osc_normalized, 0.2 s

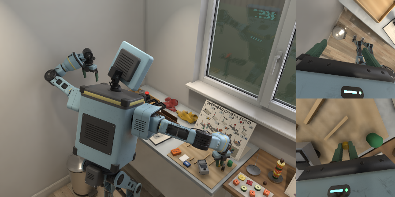R 288 -677 36, -1 -1 -100, 67 -74 0, 19. L 333 420 405, 0 1 -100, 1 -100 -1, 110. Base. Camera -996 -820 1370, 73 40 -55, 48 -88 0

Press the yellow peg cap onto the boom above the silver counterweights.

[0.030, 0.098, 0.176, -0.001, 0.000, -0.008, 1.00, 0.000, 0.000, 0.000, 0.000, 0.000, 0.000, -1.00, 0.000, 0.000, 0.000]
